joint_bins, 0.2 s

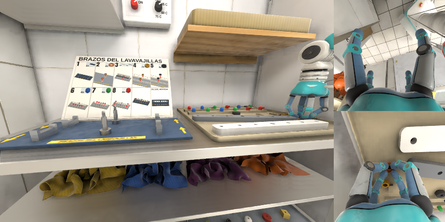R joints 64 132 -92 100 116 -66 -41, 202 -682 21, 1 0 -100, 96 29 1, 12, tips 0 -12 121, 13 0 122, 0 14 121, -15 0 122. L joints 78 100 -49 135 -62 95 -32, 295 340 127, 0 0 -100, 0 -100 0, 126, tips 0 73 123, 73 0 123, 0 -73 123, -73 0 123. Torso joints 358. Base. Head -34 12. Camera 155 -53 123, 81 -55 -20, -56 -83 0

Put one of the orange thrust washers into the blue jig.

128 129 131 128 128 125 128 0 128 129 128 128 128 128 128 128 128 128 128 128 128 127 128 128 128 128 129 255 128 128 128 128 128 128 128 128 128 128 128 128 128 128 128 128 128 128
